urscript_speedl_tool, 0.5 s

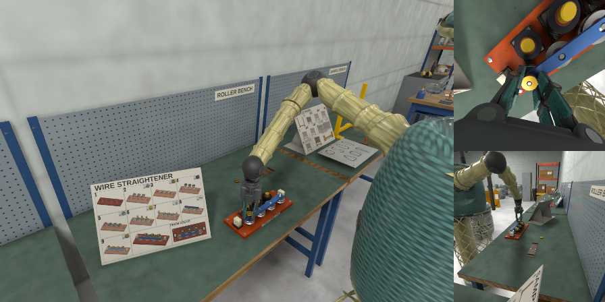R 110 724 811, 0 100 0, 97 0 -23, 26. Base. Camera 808, 1 46 89, 100 -2 0

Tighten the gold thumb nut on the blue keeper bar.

speedl(in_tool([0.000, 0.002, 0.000, 0.00, 0.00, -1.22]), a=5)
rq_move(170)
set_base([0.000, 0.000, 0.000])
